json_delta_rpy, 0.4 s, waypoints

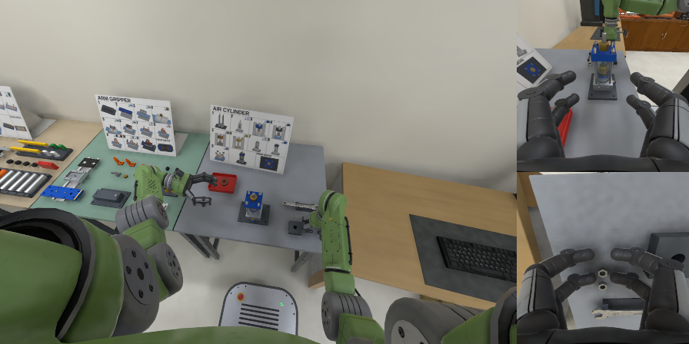R 424 -195 3, 0 0 -100, 0 100 0, 18, tips 18 -17 130, 18 17 131, -18 17 131, -18 -17 131. L 461 258 160, 0 -97 -26, -100 0 0, 72, tips 18 44 147, 18 -44 147, -18 -43 147, -18 44 146. Base. Camera 106 12 832, 58 8 -81, 14 -99 0

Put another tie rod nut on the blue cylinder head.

{"right": {"position": {"x": -0.9, "y": -0.6, "z": -2.4}, "grip": 0.13, "thumb": {"thumb_x": 0.0, "thumb_y": 2.4, "thumb_z": 0.0}, "index": {"index_x": 0.0, "index_y": -2.4, "index_z": 0.0}, "middle": {"middle_x": 0.0, "middle_y": -2.9, "middle_z": 0.0}, "ring": {"ring_x": 0.0, "ring_y": 2.5, "ring_z": 0.0}}, "left": {"position": {"x": -0.3, "y": 0.1, "z": 0.1}, "thumb": {"thumb_x": 0.0, "thumb_y": -0.1, "thumb_z": 0.0}, "index": {"index_x": 0.0, "index_y": -0.1, "index_z": 0.0}, "middle": {"middle_x": 0.0, "middle_y": -0.3, "middle_z": 0.0}, "ring": {"ring_x": 0.0, "ring_y": -0.4, "ring_z": 0.8}}, "base": {"forward": 0.0, "left": 0.1, "turn_left": 0.0}}
